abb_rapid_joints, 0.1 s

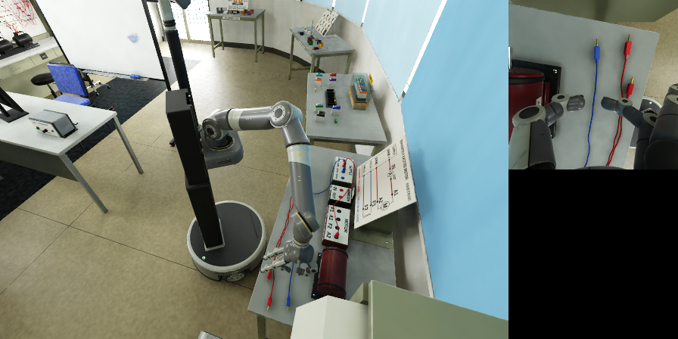R joints 42 62 -46 84 -123 -52 -57, 230 -649 83, -12 -18 -98, -89 46 2, 25, tips 0 -25 158, 30 125 157, 0 23 160, -30 124 157. Torso joints 814. Base. Camera -4 -1007 1062, 16 70 -70, 97 -25 -3
MoveAbsJ [42.5,62.4,-45.7,83.7,-122.7,-51.6,-57.2], vmax, fine, tool0;
g_MoveTo 25.2;
Set_thumb [0.0,-25.5,158.2];
Set_index [30.3,125.0,156.8];
Set_middle [0.0,23.0,160.1];
Set_ring [-30.3,124.5,156.9];
Set_torso [813.6];
Set_base [0.0,0.0,0.0];

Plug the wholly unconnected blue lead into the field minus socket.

MoveAbsJ [43.7,67.4,-47.4,80.4,-123.7,-45.8,-60.7], vmax, fine, tool0;
g_MoveTo 25.0;
Set_thumb [0.0,-25.4,158.3];
Set_index [30.3,124.2,157.4];
Set_middle [0.0,23.6,160.4];
Set_ring [-30.3,124.4,157.3];
